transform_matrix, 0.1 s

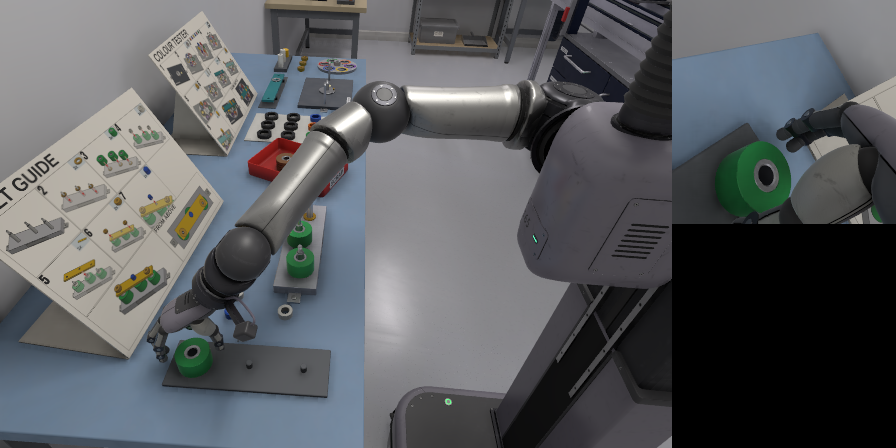R 607 126 843, 0 0 -100, 97 24 0, 68, tips 12 -1 104, 20 80 106, 6 79 106, -8 34 55. Base. Camera 374 466 1396, 5 -77 -64, -100 -9 3
matrix: -0.244 0.970 0.002 0.607 0.970 0.244 -0.001 0.126 -0.001 0.002 -1.000 0.843; gripper: 0.068; thumb: 0.012 -0.001 0.104; index: 0.020 0.080 0.106; middle: 0.006 0.079 0.106; ring: -0.008 0.034 0.055
base: 0.000 0.000 0.000

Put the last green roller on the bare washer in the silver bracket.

matrix: -0.243 0.970 0.003 0.606 0.970 0.243 0.000 0.126 -0.001 0.002 -1.000 0.831; gripper: 0.051; thumb: 0.012 0.011 0.104; index: 0.020 0.070 0.106; middle: 0.006 0.068 0.106; ring: -0.008 0.034 0.056
